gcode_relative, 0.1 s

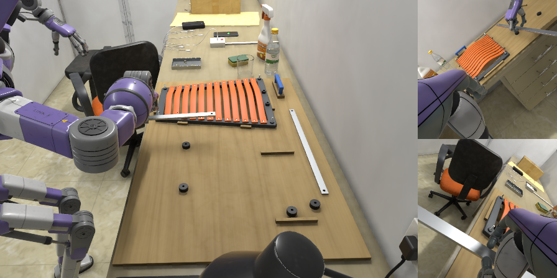R 474 -85 870, 0 1 -100, 44 90 1, 7, tips 17 31 107, 18 62 108, 6 45 63, -11 43 56. L 302 356 986, 1 0 -100, -82 57 0, 96, tips 15 12 123, 21 -106 124, 4 -106 125, -13 -107 122. Base. Camera 274 -1009 1479, 33 72 -61, 90 -44 -3

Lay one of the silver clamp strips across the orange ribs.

T1 G91 G1 X0.0 Y0.0 Z0.0 A0.0 B0.0 C0.0 S0.0
M100 (base) 13.6 4.3 -0.4
